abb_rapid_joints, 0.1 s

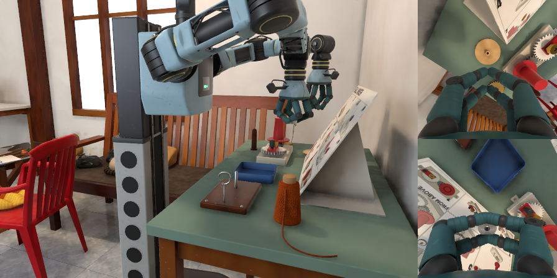R joints 113 24 -106 111 -72 77 135, 384 -30 152, 0 0 -100, -60 80 0, 0, tips 19 -3 108, 19 2 107, -19 3 108, -19 -2 108. L joints 114 54 -109 99 -76 89 -106, 486 253 185, 0 0 -100, -86 -51 0, 0, tips 19 7 130, 19 -6 130, -19 -6 131, -19 6 130. Torso joints 652. Base. Camera 338 -941 304, -21 95 -21, 98 22 0
T_ROB_R: MoveAbsJ [113.0,23.7,-106.4,111.1,-72.5,76.9,135.0], vmax, fine, tool0;
T_ROB_R: g_MoveTo 0.0;
T_ROB_R: Set_thumb [18.6,-3.3,108.2];
T_ROB_R: Set_index [18.6,2.3,107.5];
T_ROB_R: Set_middle [-18.6,3.0,108.4];
T_ROB_R: Set_ring [-18.6,-2.4,107.7];
T_ROB_L: MoveAbsJ [113.9,53.5,-108.7,99.0,-75.9,88.7,-106.2], vmax, fine, tool0;
T_ROB_L: g_MoveTo 0.0;
T_ROB_L: Set_thumb [18.7,7.3,129.8];
T_ROB_L: Set_index [18.6,-5.6,130.0];
T_ROB_L: Set_middle [-18.6,-6.5,130.7];
T_ROB_L: Set_ring [-18.6,6.0,130.5];
Set_torso [651.6];
Set_base [0.0,0.0,0.0];

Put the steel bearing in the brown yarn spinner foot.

T_ROB_R: Set_thumb [18.6,1.9,104.1];
T_ROB_R: Set_index [18.6,-5.5,101.4];
T_ROB_R: Set_middle [-18.6,-5.0,101.5];
T_ROB_R: Set_ring [-18.6,4.6,101.7];
T_ROB_L: MoveAbsJ [108.2,52.9,-109.5,99.5,-80.2,83.2,-124.0], vmax, fine, tool0;
T_ROB_L: g_MoveTo 20.0;
T_ROB_L: Set_thumb [18.7,17.3,130.8];
T_ROB_L: Set_index [18.6,-17.6,131.0];
T_ROB_L: Set_middle [-18.6,-17.5,130.7];
T_ROB_L: Set_ring [-18.6,18.0,130.5];
Set_base [-0.1,0.0,0.0];
